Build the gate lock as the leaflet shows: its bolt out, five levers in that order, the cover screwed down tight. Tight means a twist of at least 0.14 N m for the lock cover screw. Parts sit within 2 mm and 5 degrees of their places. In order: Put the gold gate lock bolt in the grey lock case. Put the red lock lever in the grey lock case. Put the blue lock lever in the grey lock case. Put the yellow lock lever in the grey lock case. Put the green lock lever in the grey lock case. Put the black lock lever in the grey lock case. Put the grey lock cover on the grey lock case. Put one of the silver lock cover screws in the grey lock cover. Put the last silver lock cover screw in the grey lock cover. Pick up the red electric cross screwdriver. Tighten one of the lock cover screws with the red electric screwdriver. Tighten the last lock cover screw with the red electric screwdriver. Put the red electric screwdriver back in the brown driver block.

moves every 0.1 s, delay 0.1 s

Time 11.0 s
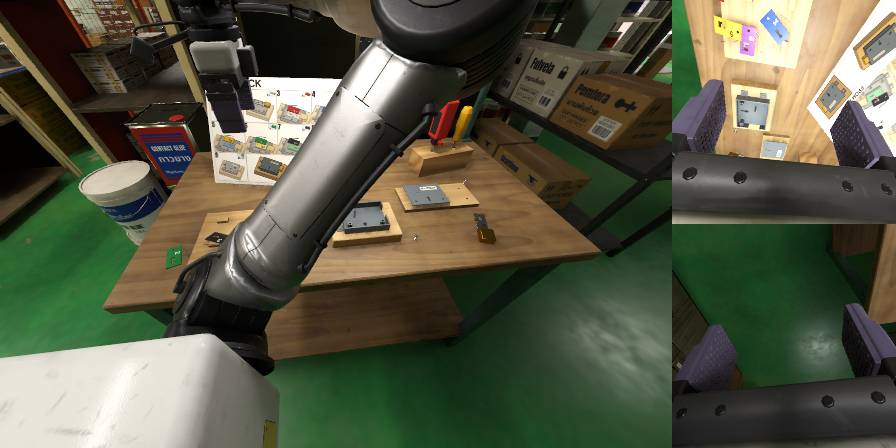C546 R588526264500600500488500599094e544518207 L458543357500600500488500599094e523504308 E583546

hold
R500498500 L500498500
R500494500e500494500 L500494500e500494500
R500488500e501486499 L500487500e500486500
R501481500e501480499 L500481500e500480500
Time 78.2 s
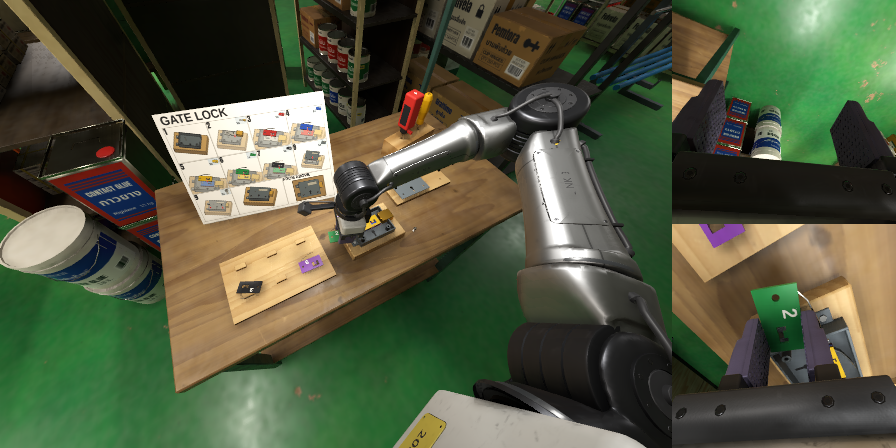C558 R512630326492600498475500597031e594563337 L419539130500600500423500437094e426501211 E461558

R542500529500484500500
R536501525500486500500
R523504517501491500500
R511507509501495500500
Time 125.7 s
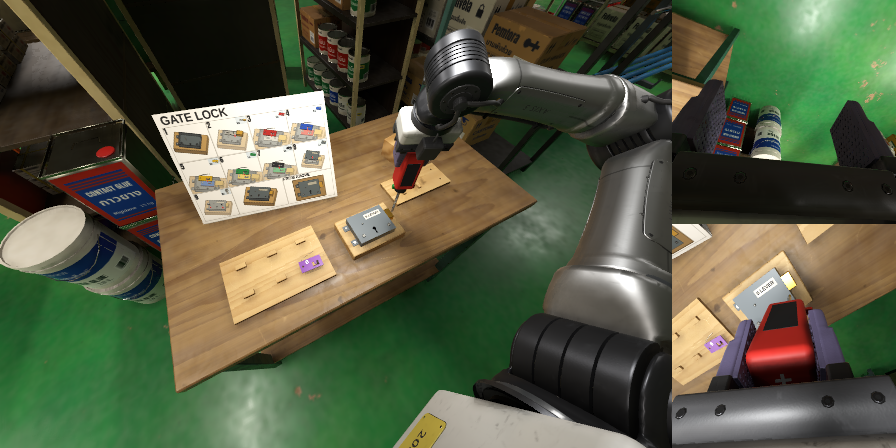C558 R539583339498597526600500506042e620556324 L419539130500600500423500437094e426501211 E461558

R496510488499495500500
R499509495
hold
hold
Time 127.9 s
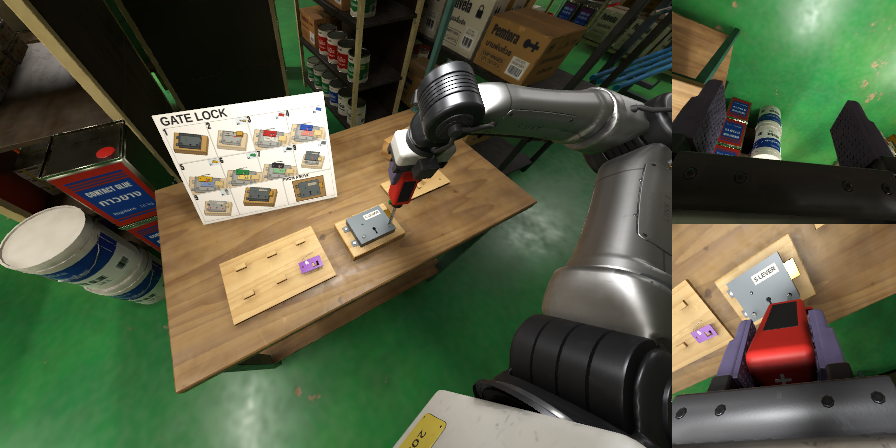C558 R538590336496597524599500513042e620559324 L419540130500600500423500437094e426501211 E461558

hold
R500506500
hold
R500506500
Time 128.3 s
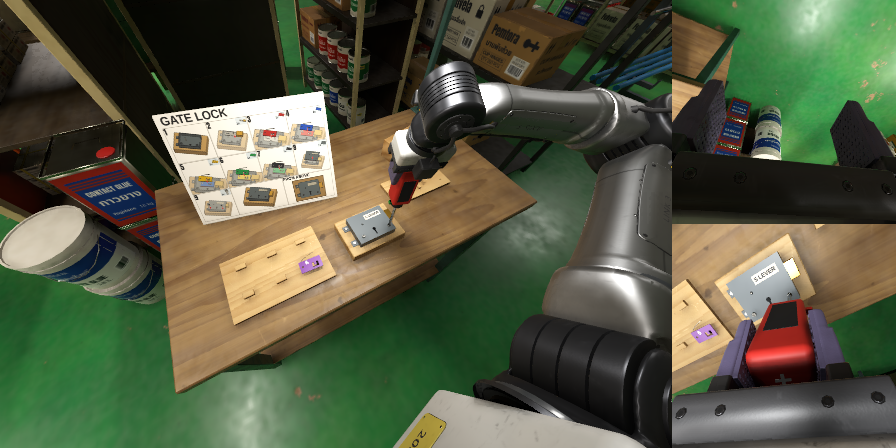C558 R538590336496597524599501513042e620559324 L419540130500600500423500437094e426501211 E461558

R500507500
hold
hold
hold
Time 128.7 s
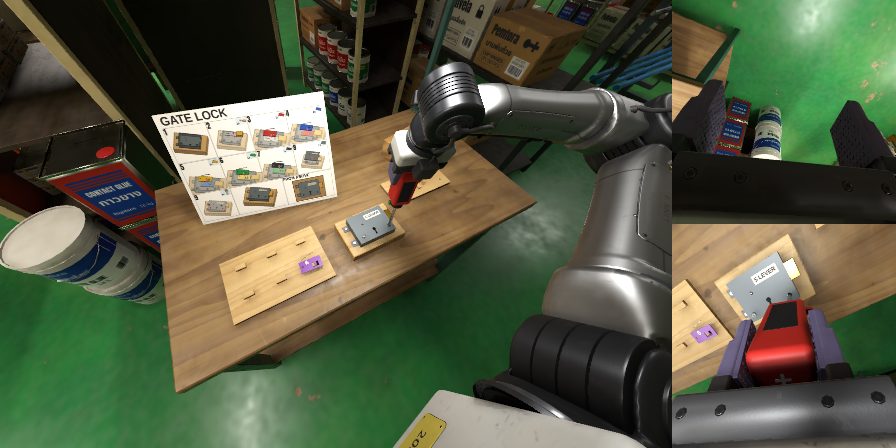C558 R538590336496597524599500513042e620559324 L419540130500600500423500437094e426501211 E461558

hold
hold
hold
hold
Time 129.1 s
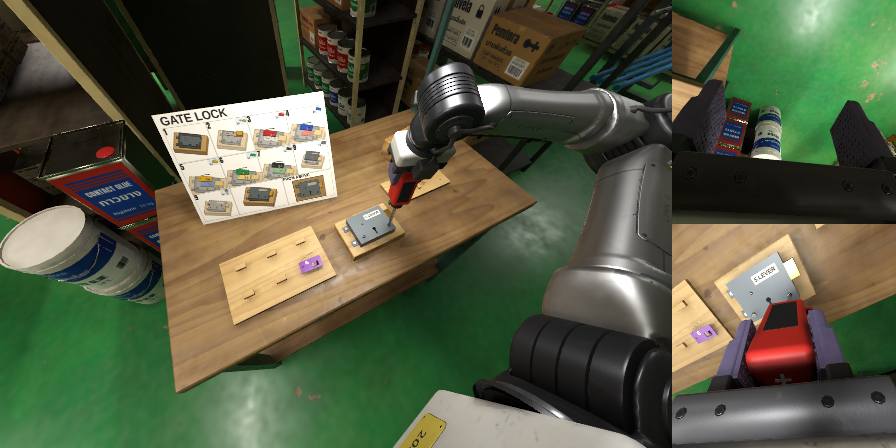C558 R538590336496597524599500513042e620559324 L419540130500600500423500437094e426501211 E461558

R500507500
hold
hold
hold
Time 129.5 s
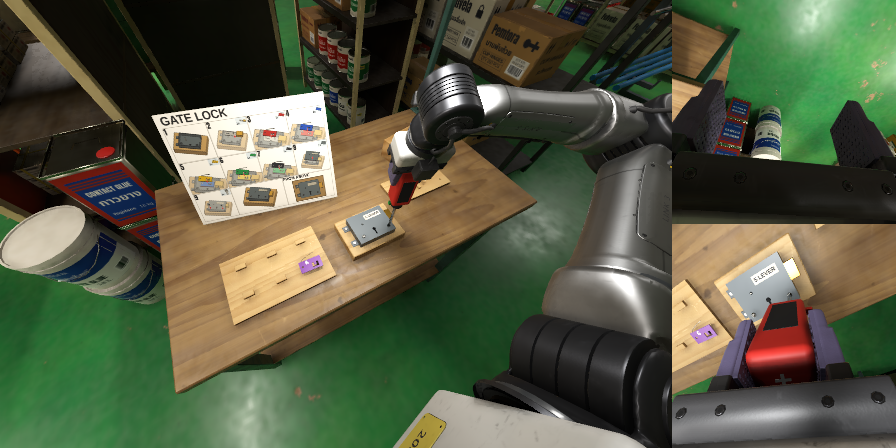C558 R538590336496597524599500513042e620559324 L419540130500600500423500437094e426501211 E461558

hold
hold
R500507500
hold
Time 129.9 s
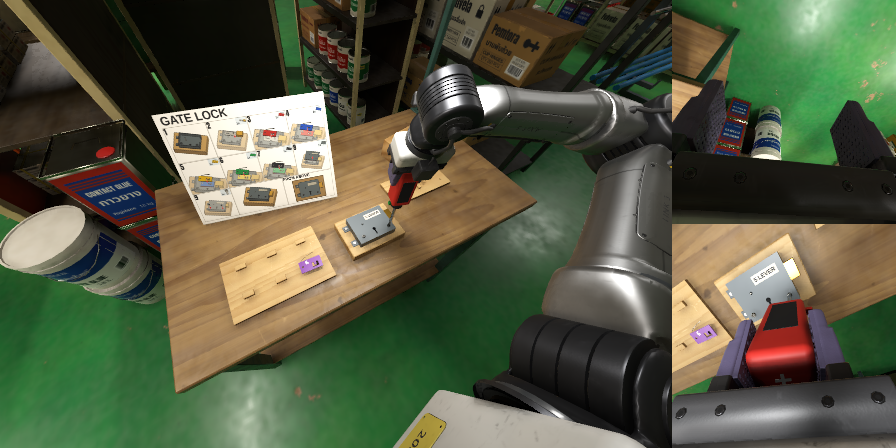C558 R538590336496597524599500513042e620559324 L419540130500600500423500437094e426501211 E461558

hold
hold
hold
R500507500
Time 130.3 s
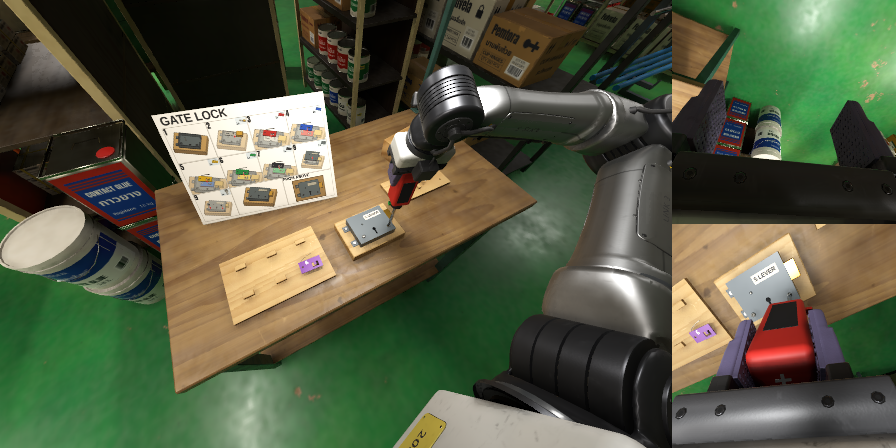C558 R538590336496597524599501515042e620559324 L419540130500600500423500437094e426501211 E461558

hold
hold
hold
hold
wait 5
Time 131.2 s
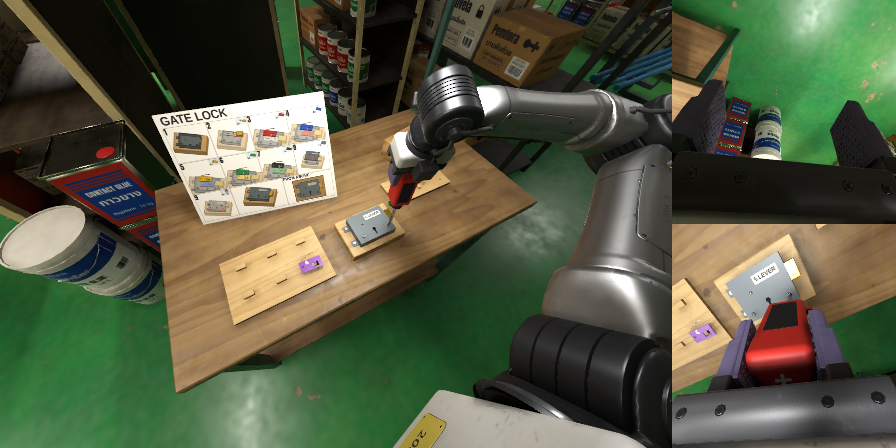C558 R538590336496597524599500515042e620559324 L419540130500600500423500437094e426501211 E461558

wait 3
R500504500502499500500
R500501500502497500500
R500496500501497500500
R499490501
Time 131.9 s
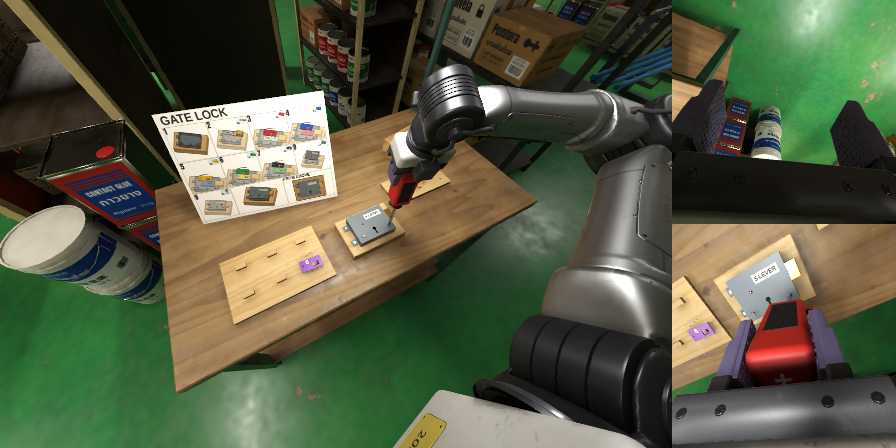C558 R538590336495597524598500518042e621559324 L419539130500600500423500437094e426501211 E461558

R498485500
R494486497
R483491491501500500500
R472495485
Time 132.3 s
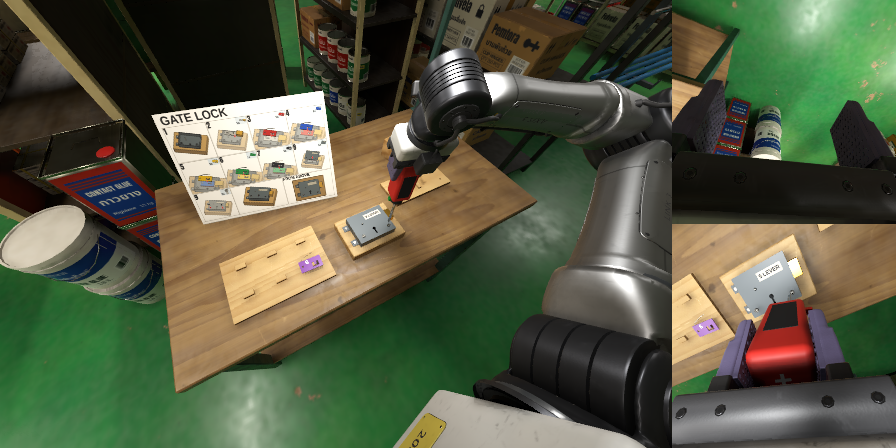C558 R534585334495597525598500518042e617556326 L419539130500600500423500437094e426501211 E461558

R465499482
R466501482e465479513
R476502487
R487503494
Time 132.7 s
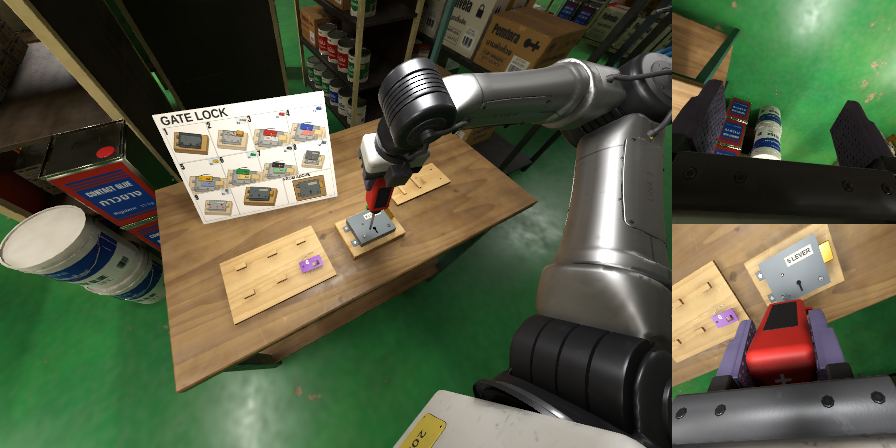C558 R521585327495596526598500518042e603548331 L419539130500600500423500437094e426501211 E461558

R495503498
hold
R500499500
R500499500501500500500
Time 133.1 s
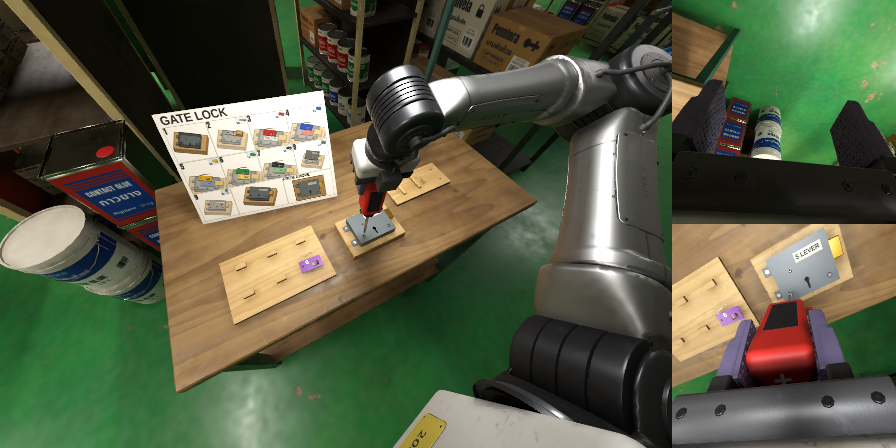C558 R520586326495597526598500518042e602548332 L419539130500600500423500437094e426501211 E461558

hold
hold
R501500500
R501502499
R501503499
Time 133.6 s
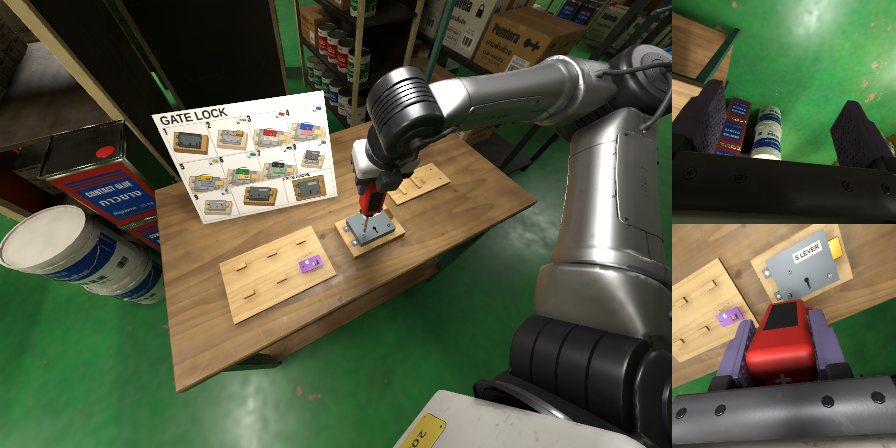C558 R520587326495596527598500518042e602548332 L419539130500600500423500437094e426501211 E461558

R501503499
hold
hold
hold
R500501500
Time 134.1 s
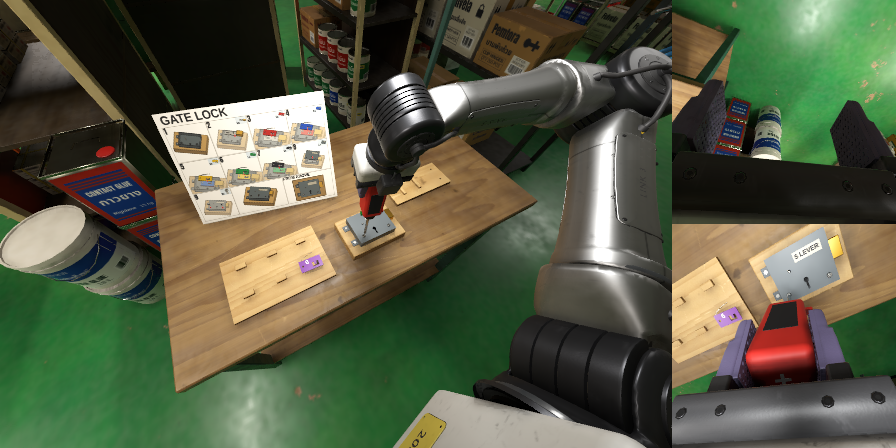C558 R520588326495596527598500518042e602548332 L419539130500600500423500437094e426501211 E461558

R500503500
R500505500
R500506500
R500507501500500500500
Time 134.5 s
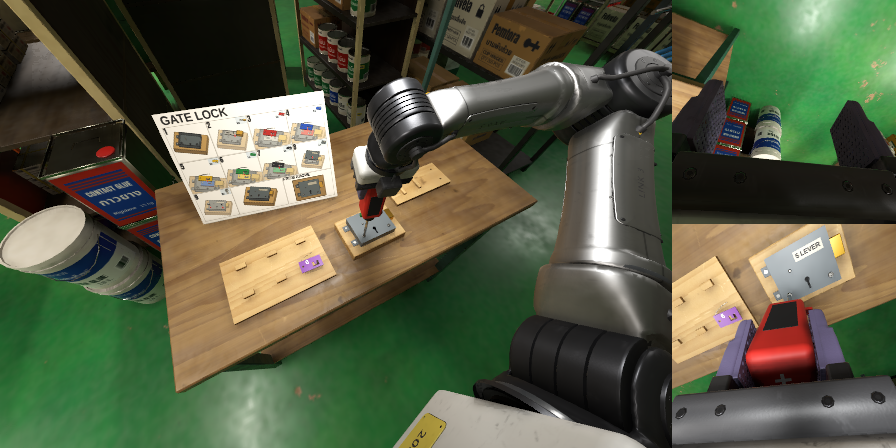C558 R520589326495596526598500518042e602549332 L419539130500600500423500437094e426501211 E461558

R500507500
hold
hold
hold
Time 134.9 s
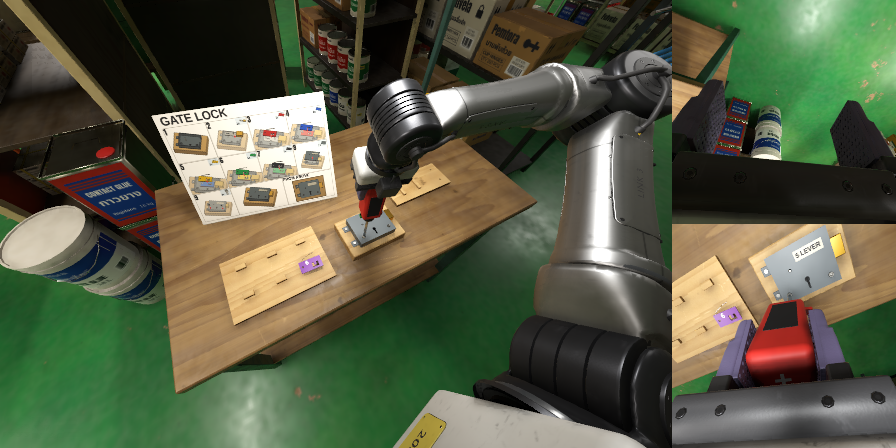C558 R520589326495596526598500518042e602549332 L419540130500600500423500437094e426501211 E461558

hold
hold
hold
hold
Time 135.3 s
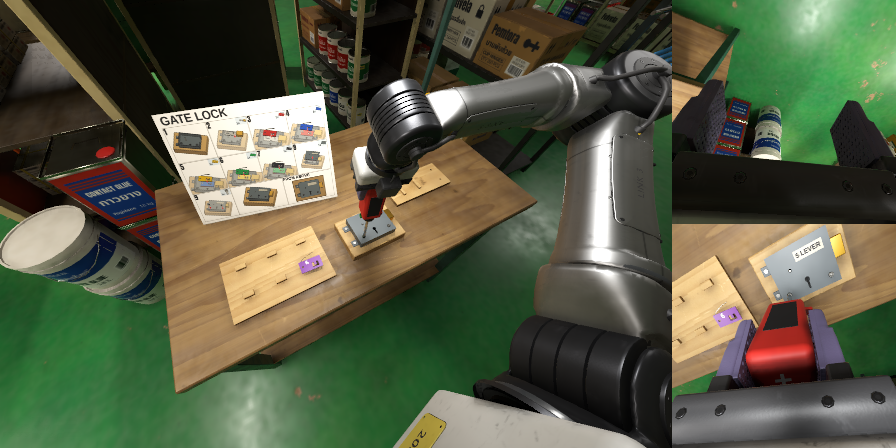C558 R520589326495596526598500518042e602549332 L419539130500600500423500437094e426501211 E461558

hold
hold
R500506500
hold
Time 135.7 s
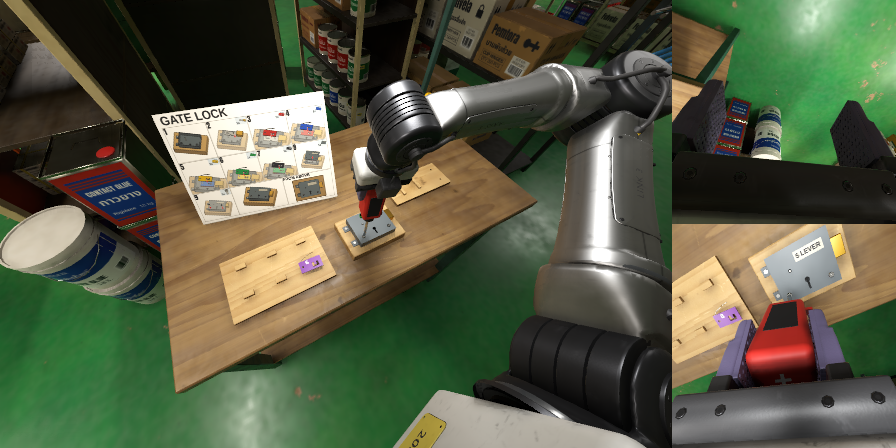C558 R520590326495596526598500518042e602549332 L419539130500600500423500437094e426501211 E461558

hold
hold
R501507500
hold
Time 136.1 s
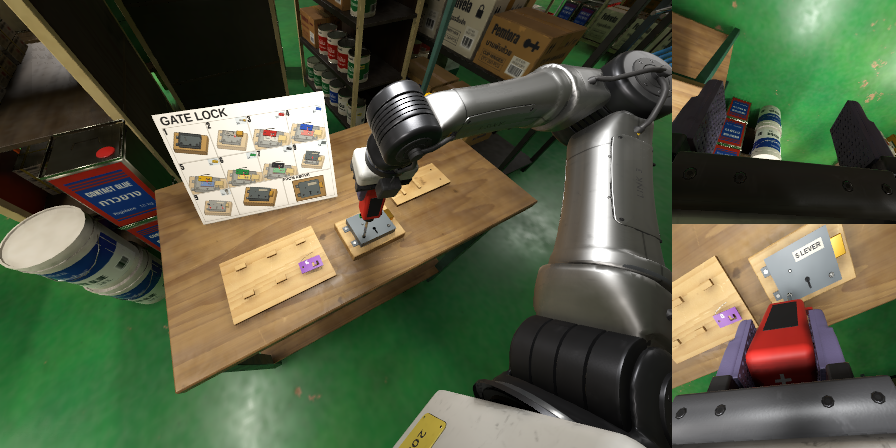C558 R520590326495596526598500518042e602549332 L419539130500600500423500437094e426501211 E461558

hold
R500506500
hold
R500506500
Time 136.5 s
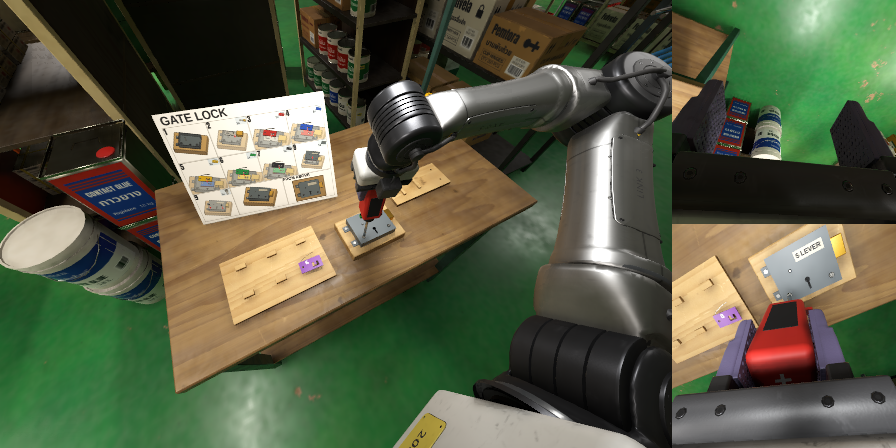C558 R520590326495596526598500518042e602550332 L419539130500600500423500437094e426501211 E461558

R500507500
hold
hold
hold
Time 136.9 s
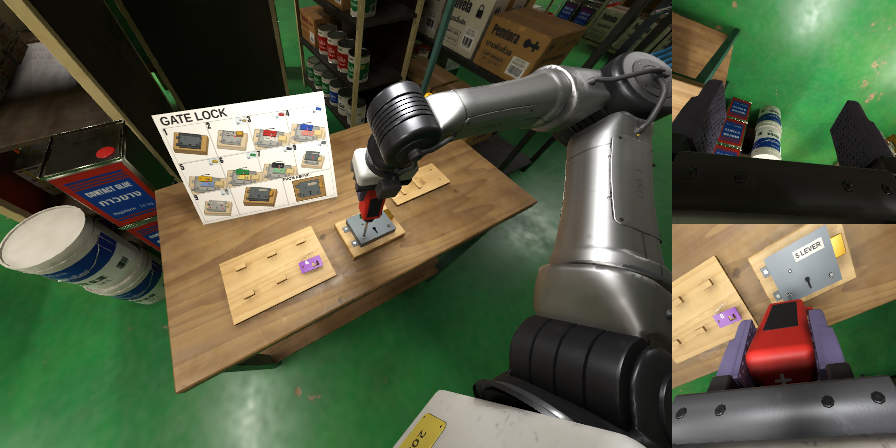C558 R520590326495597526598500518042e602550332 L419539130500600500423500437094e426501211 E461558

hold
hold
hold
R500507500
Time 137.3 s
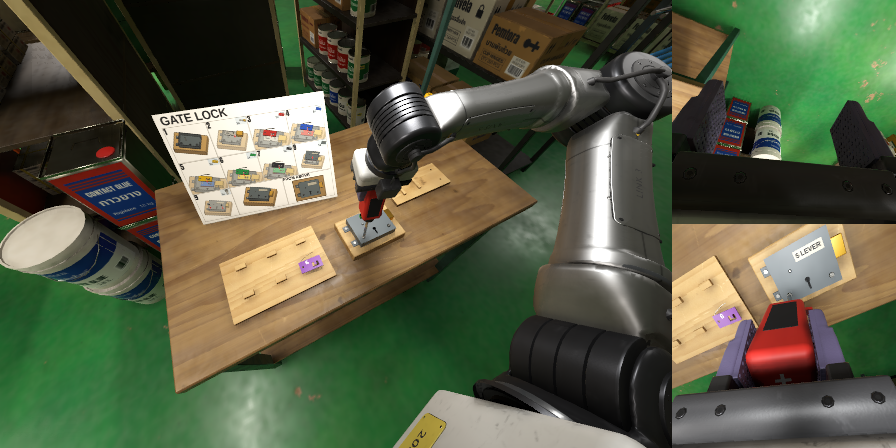C558 R520590326495597526598500518042e602550332 L419539130500600500423500437094e426501211 E461558

hold
hold
hold
hold
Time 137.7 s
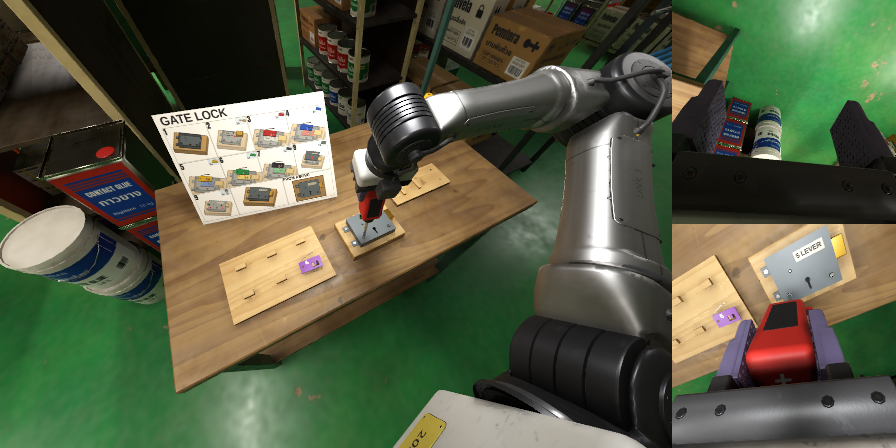C558 R520590326494596526598501520042e602550332 L419539130500600500423500437094e426501211 E461558

hold
hold
hold
R501504500501499500500
R501501499501497500500
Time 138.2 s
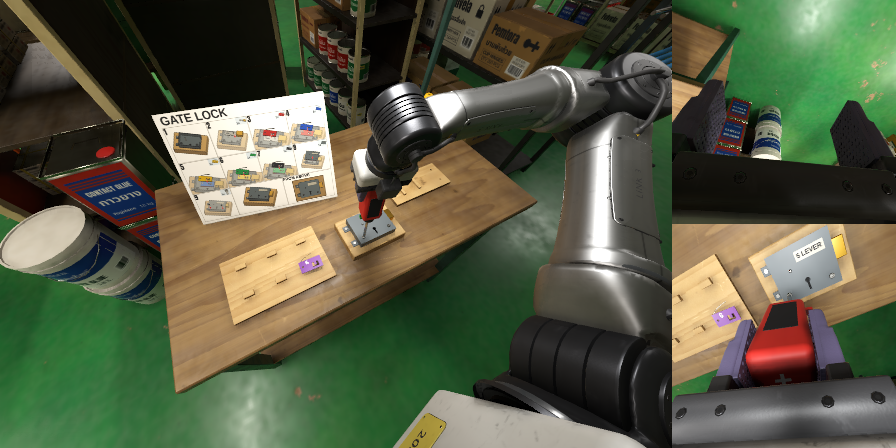C558 R520590326494596526598501521042e603550332 L419539130500600500423500437094e426501211 E461558

R500495500
R500489501500499499500
R500482504500500499500
R503481508500502500500
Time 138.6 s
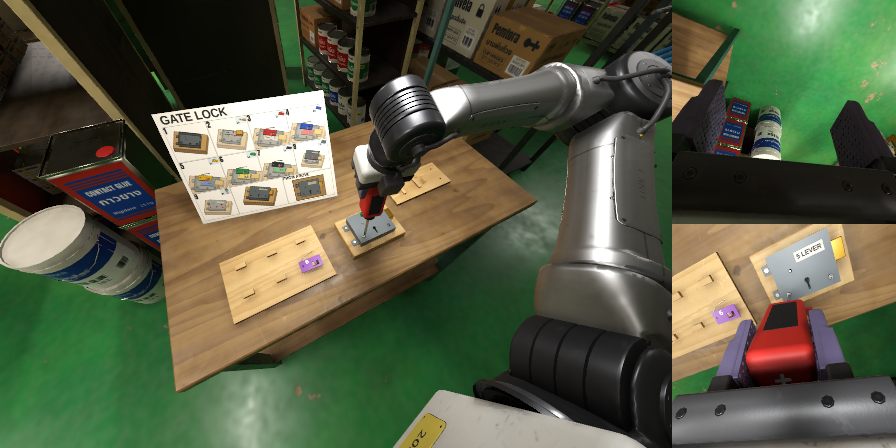C558 R520586326494596526597500523042e603549332 L419539130500600500423500437094e426501211 E461558

R510486522500508500500
R518493537500513500500
R522497546500516500500
R522498549500517500500e514508495
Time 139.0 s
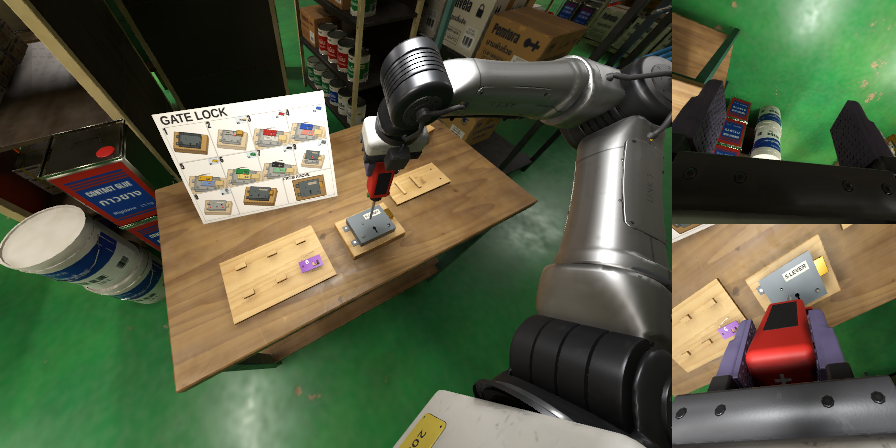C558 R526583340498596526600500506042e608551330 L419539130500600500423500437094e426501211 E461558

R521498550501517500500e510504496
R521498550501517500500e507503497
R521498549500518500500
R521498549500518500500
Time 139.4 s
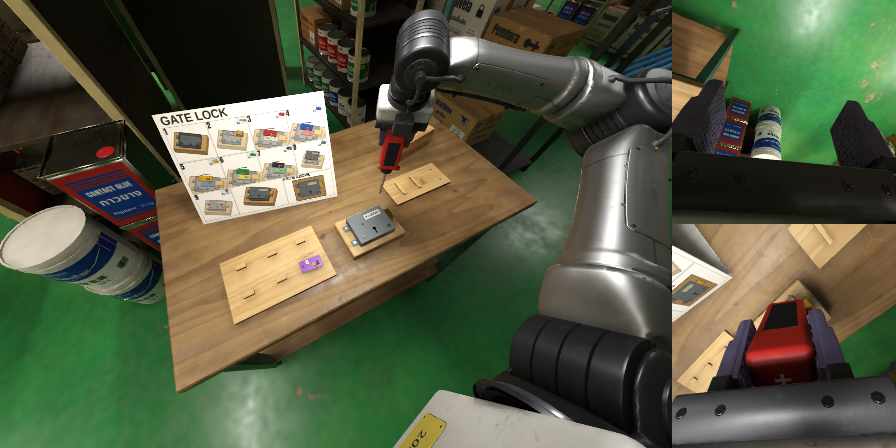C558 R536582361505597526598500481042e611553329 L419539130500600500423500437094e426501211 E461558

R520498549501517500500
R520499549501517499500
R519499549501517499500
R519498550501517500500e487494505
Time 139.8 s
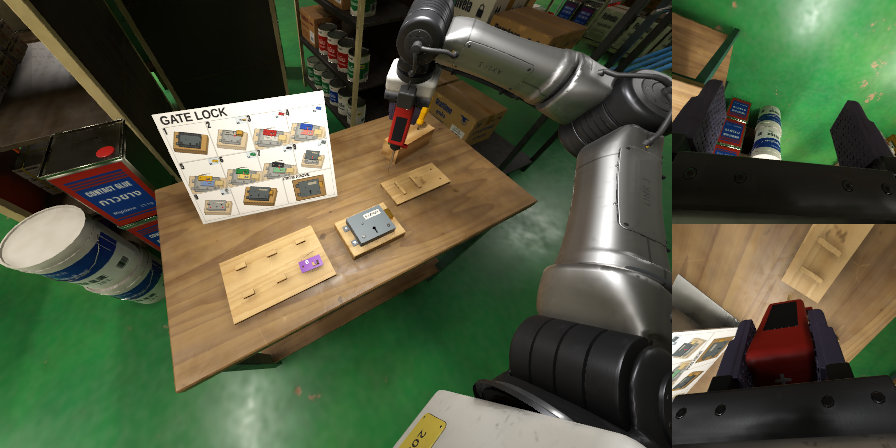C558 R543582380511596524591499459042e609554330 L419539130500600500423500437094e426501211 E461558

R520498551501518500500
R521497551501518500500
R521500550501517500500
R520501548501516500500
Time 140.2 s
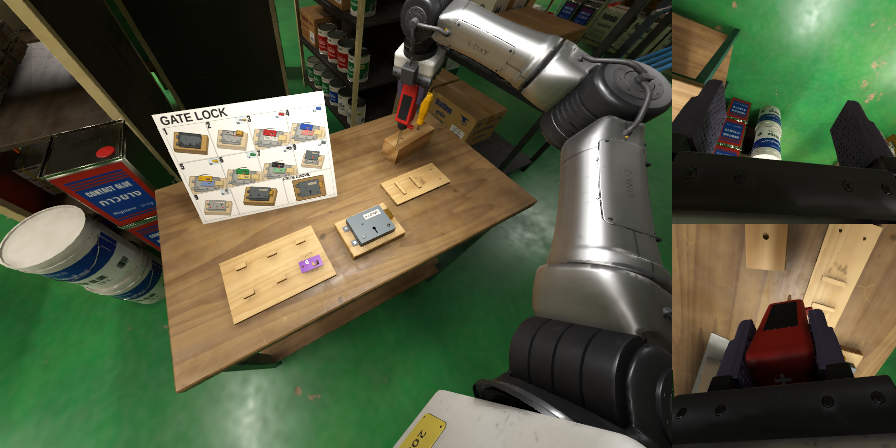C558 R553582404517596520576500435042e599552334 L419539130500600500423500437094e426501211 E461558

R518500544501515500500
R516498538501513500500
R510500525501509499500
R505503513501505499500
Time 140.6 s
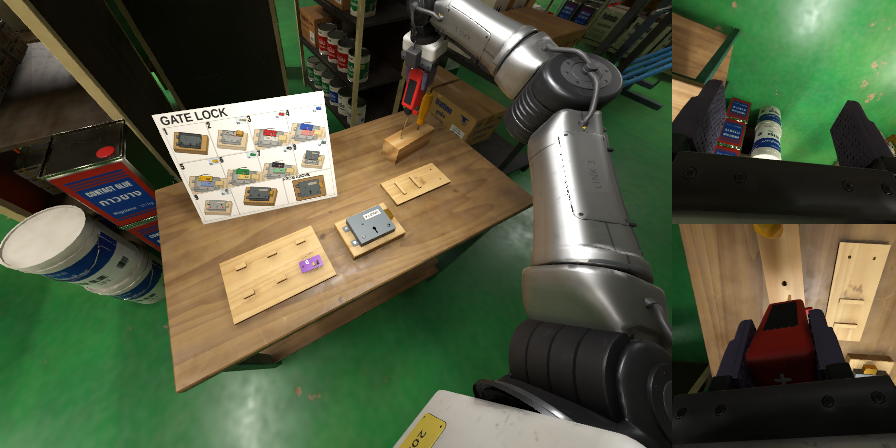C558 R560582419521596516562500421042e584551338 L419539130500600500423500437094e426501211 E461558

R502503505
hold
hold
hold
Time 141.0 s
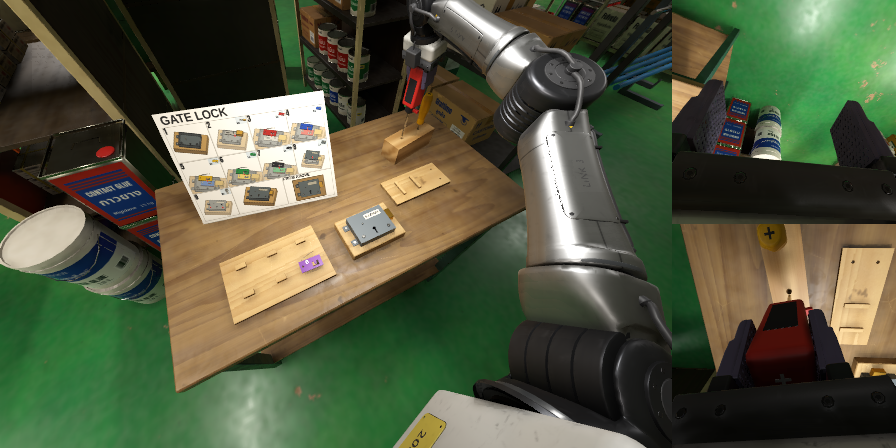C558 R561583421522596517561500421042e583552339 L419539130500600500423500437094e426501211 E461558

hold
R501502502
R502506504
R502510503
R500513501
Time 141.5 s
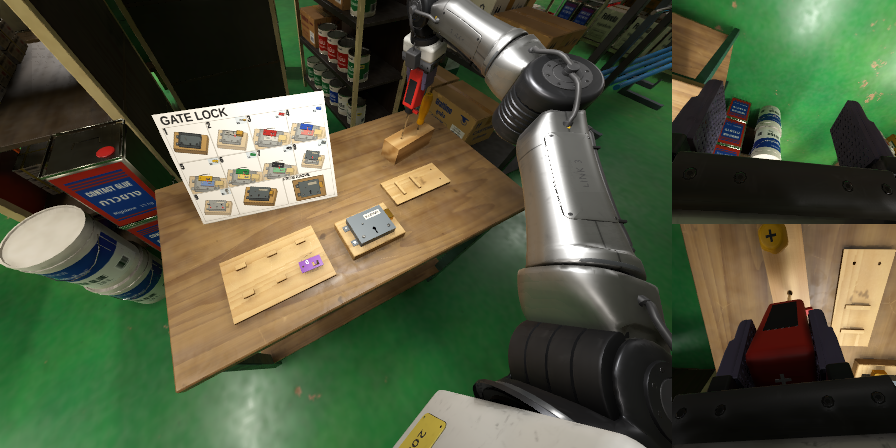C558 R561585421522596517561500421042e583553339 L419539130500600500423500437094e426501211 E461558

R500517499
R501521498
R502524499
R501523500
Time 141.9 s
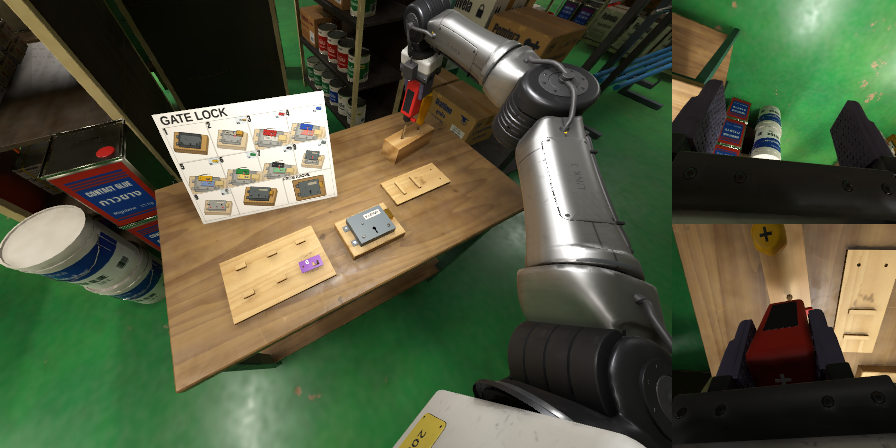C558 R562594421522596517561500421042e586557339 L419539130500600500423500437094e426501211 E461558

R500518500
R499512501499500500500
R499506501
hold
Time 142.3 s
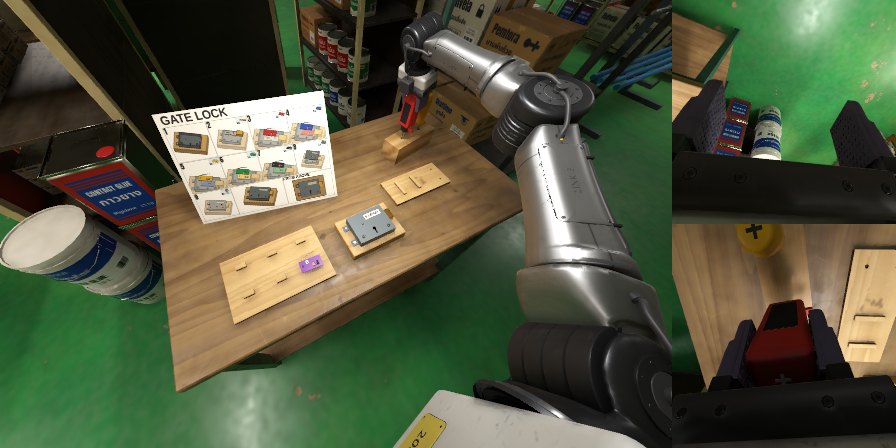C558 R562601421521596516561500421042e586560339 L419539130500600500423500437094e426501211 E461558

hold
hold
hold
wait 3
R499499501500500500516
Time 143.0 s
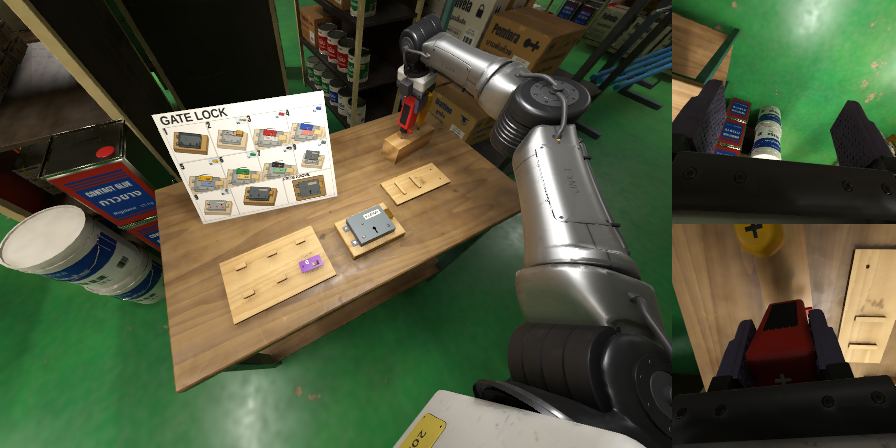C558 R562602421522596516561500421042e586560339 L419539130500600500423500437094e426501211 E461558

hold
R500499500
hold
hold
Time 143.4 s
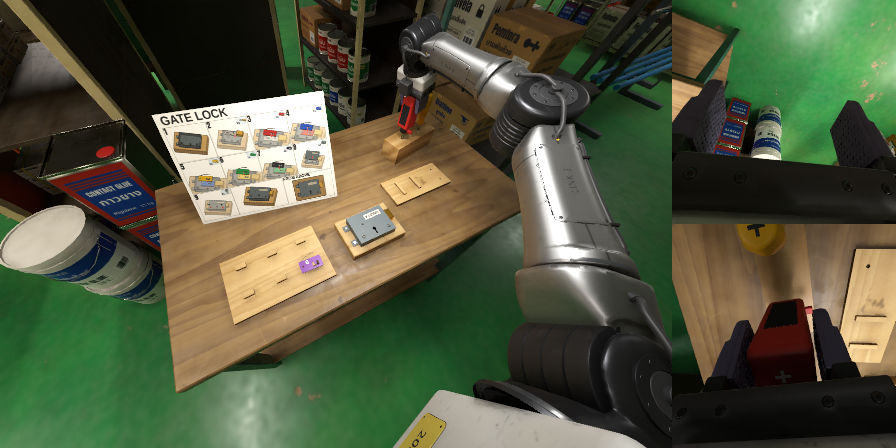C558 R562601421522596516561500421057e586560339 L419539130500600500423500437094e426501211 E461558

hold
R500498500
R500493500
R500484500
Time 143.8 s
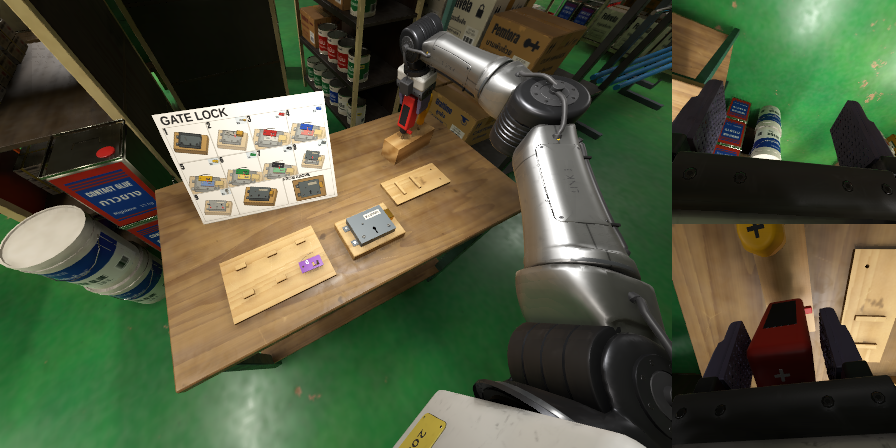C558 R562601421522596516561500421058e586559339 L419539130500600500423500437094e426501211 E461558

R500475499
R500470497
R499468494
R497474483e515485493
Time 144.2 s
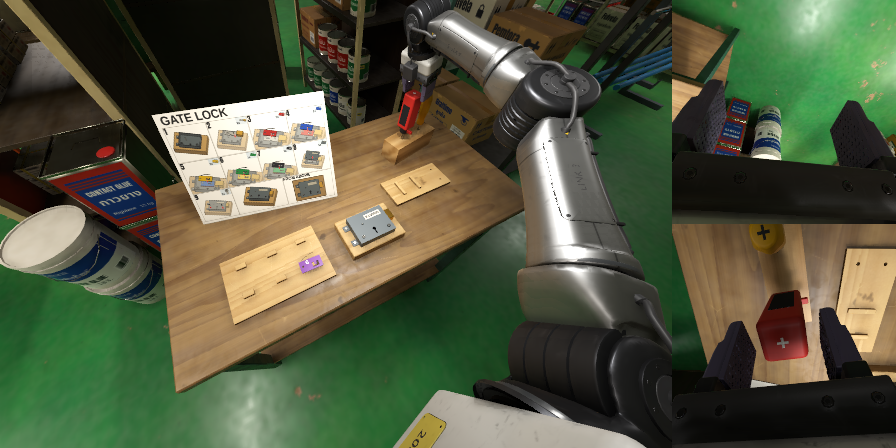C558 R561588420522596516561500421058e585554339 L419539130500600500423500437094e426501211 E461558

R495484466
R495492458
R494496461
R494496470
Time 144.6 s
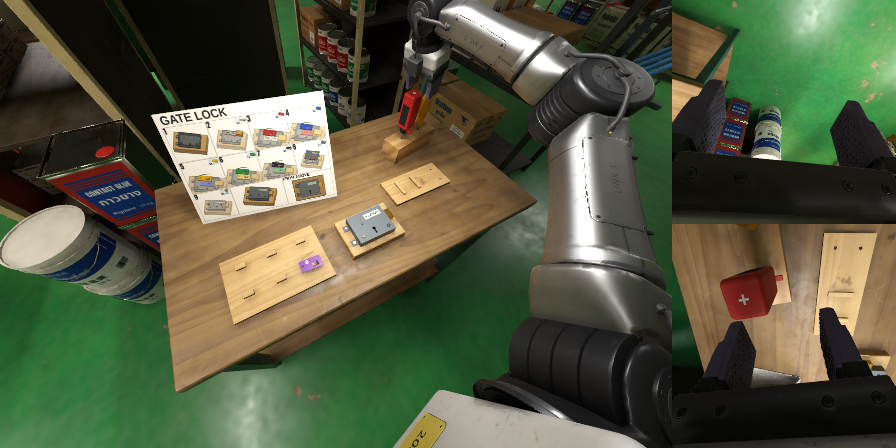C558 R559583405522596517561500421058e599552334 L419539130500600500423500437094e426501211 E461558

R497496480
R499498488
hold
hold
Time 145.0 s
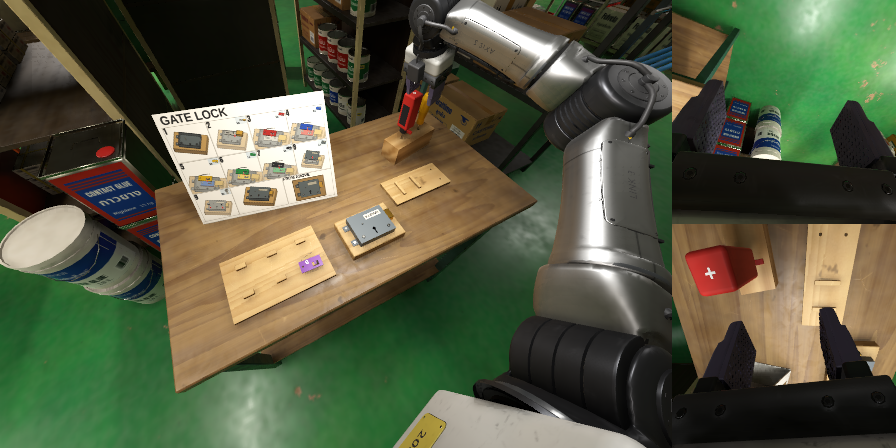C558 R558582399522596517561500421058e603552332 L419539130500600500423500437094e426501211 E461558

hold
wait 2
R501501500
hold
hold
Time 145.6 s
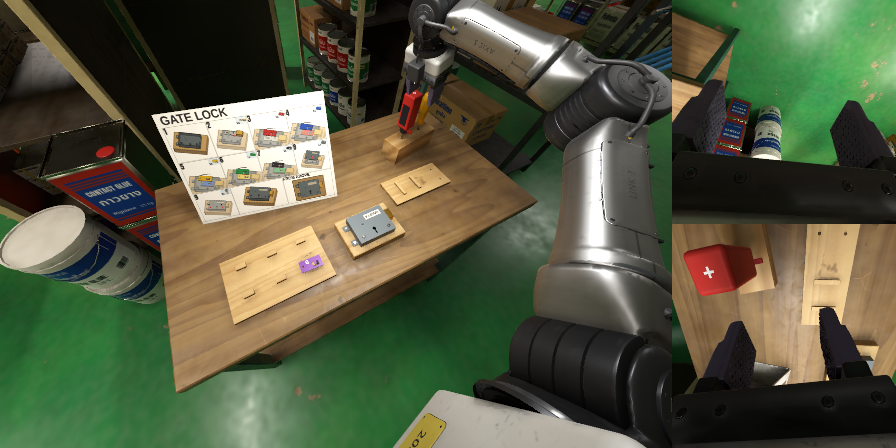C558 R558582399522596516561500421058e603552332 L419539130500600500423500437094e426501211 E461558

hold
hold
hold
hold
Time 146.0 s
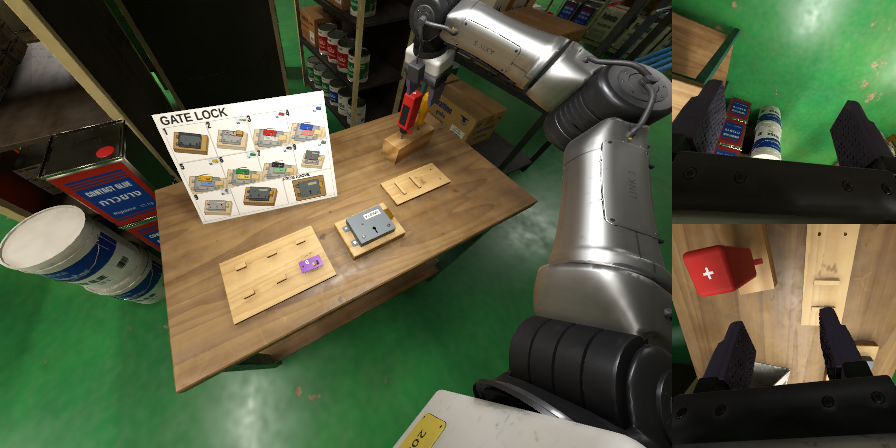C558 R558582399522596516561500421058e603552332 L419539130500600500423500437094e426501211 E461558

hold
hold
hold
hold
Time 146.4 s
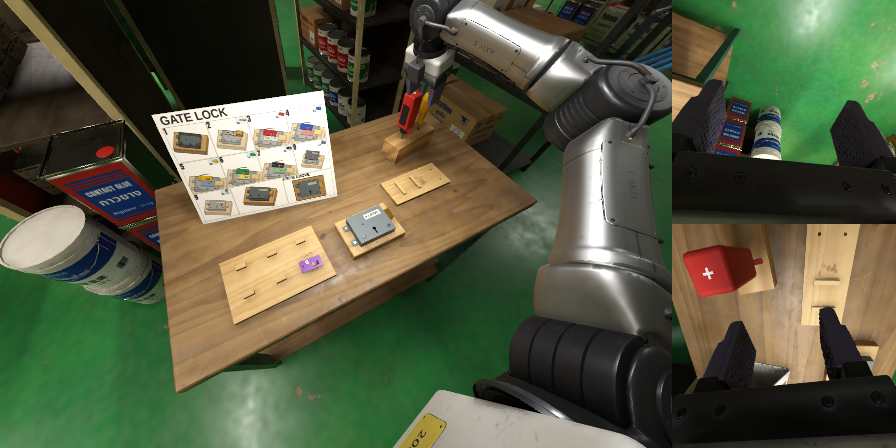C558 R558582399522596516561500421058e603552332 L419539130500600500423500437094e426501211 E461558

done
